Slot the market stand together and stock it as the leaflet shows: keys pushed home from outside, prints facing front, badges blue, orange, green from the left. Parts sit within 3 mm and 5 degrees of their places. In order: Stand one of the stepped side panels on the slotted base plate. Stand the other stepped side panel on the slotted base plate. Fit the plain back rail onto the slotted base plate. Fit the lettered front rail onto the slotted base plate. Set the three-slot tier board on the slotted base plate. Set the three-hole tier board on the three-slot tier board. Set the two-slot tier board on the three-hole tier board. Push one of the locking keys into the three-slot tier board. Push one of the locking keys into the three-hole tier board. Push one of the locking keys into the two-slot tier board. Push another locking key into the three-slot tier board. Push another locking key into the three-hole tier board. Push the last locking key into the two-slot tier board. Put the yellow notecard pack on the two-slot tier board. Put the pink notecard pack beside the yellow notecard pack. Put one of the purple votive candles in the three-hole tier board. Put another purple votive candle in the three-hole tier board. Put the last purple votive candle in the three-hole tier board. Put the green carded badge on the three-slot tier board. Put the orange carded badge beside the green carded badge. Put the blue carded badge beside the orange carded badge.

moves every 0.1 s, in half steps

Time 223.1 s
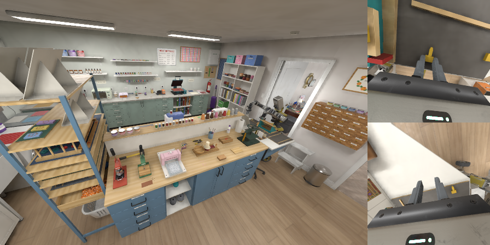C530 R861776858496600504594503534030e914726907 L915799809484599494460499591019e906712750

hold
L500498500
L500486500
L500474500
L500472500
L500476500
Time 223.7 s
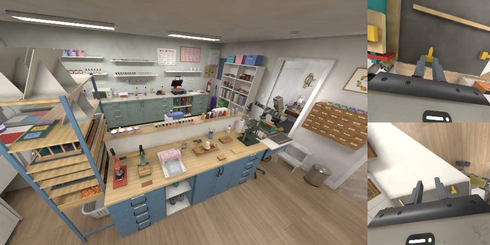C530 R861776858496600504594503534030e914726907 L915795809484599494460499591019e907710749

L500486500
hold
hold
hold
L494484492499478498500e508484494
L488466483499456498500
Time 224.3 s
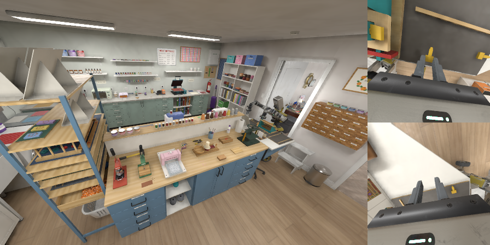C530 R861776858496600504594503534030e914726907 L915792809485599493458500591019e908708748

L484458479500446500500
L483458477498444501500
L482456475498440501500
L482456473500440500500
L481460471500440500500
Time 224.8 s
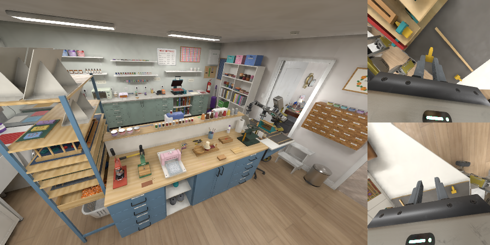C530 R861776858496600504594503534030e914726907 L910781803490599486418500557019e912702741

L478462470500440500500
L478464470500442500500e520478476
L477464468500442500500
L477468468499442498500
L474476466499440498500
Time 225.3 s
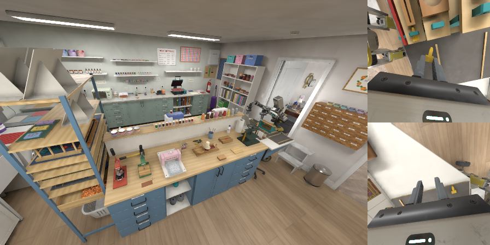C530 R861776858495600504594503534030e914726907 L904770793501599483400501498019e916697734

L472484462498440501500
L474494461498446501500
L485512467500466500500
L498526477500486500500e503502483
L503520488
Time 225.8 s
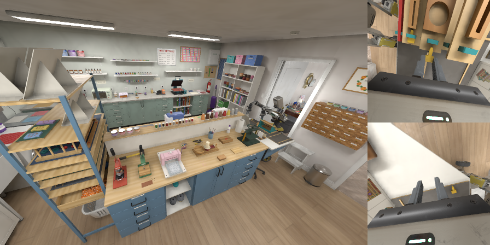C530 R861776858496600504594503534030e914726907 L899771784507599484408501460019e918697727

hold
L500500500500500500500
hold
L500502500
L502506499497500499500
L502508499
L502506499
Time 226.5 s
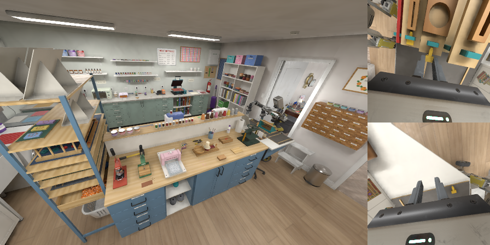C530 R861776858496600504594503534030e914726907 L899772784508598483409500460019e918697728

L503502497
L504502494
L503502492
L502500490
L504500489
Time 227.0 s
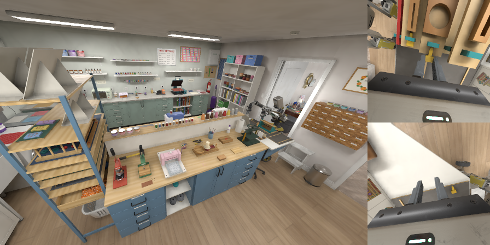C530 R861776858495600504594503534030e914726907 L900772782508598483409500460019e919697726

L504500489
L506500489
L506500489
hold
hold
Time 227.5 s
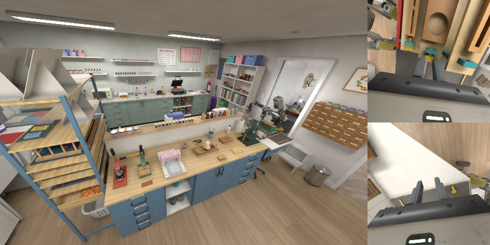C530 R861776858496600504594503534030e914726907 L901772780508598483409500460019e919697724

L498500501
hold
L500500500500500500510
L500500500500500500508
hold
